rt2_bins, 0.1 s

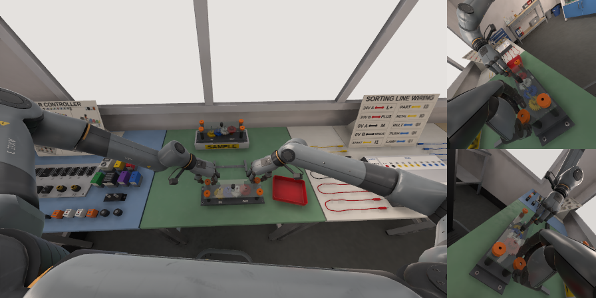R 445 -131 898, -1 -1 -100, -7 100 -1, 20, tips 17 28 123, 25 66 125, 6 64 124, -13 40 62. L 423 93 899, 1 1 -100, -11 99 1, 30, tips 17 -22 123, 26 -70 125, 6 -68 124, -13 -41 59. Base. Camera 125 5 1506, 62 4 -78, 6 -100 0

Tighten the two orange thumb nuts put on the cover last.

0 128 128 128 128 128 95 241 128 128 128 128 127 128 128 128 128 128 128 127 128 129 128 127 128 162 170 128 128 128 128 128 128 128 127 128 128 128 129 128 128 128
